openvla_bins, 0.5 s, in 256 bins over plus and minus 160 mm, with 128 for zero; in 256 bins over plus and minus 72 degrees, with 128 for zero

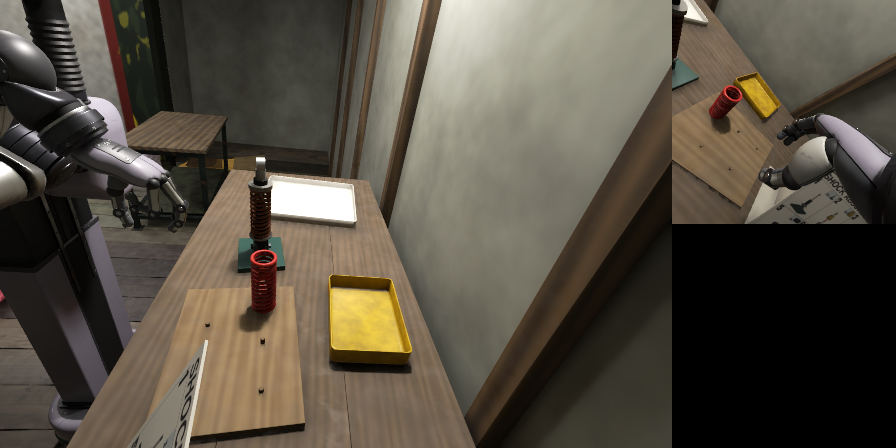R -253 -5 426, -12 86 50, 99 5 15, 45, tips 13 11 105, 20 68 106, 5 70 105, -8 34 55. Base. Camera 539, 12 -86 -50

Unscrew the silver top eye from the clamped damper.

151 74 203 128 124 126 151 128 125 128 128 129 128 128 129 128 128 128 128 128 128 128
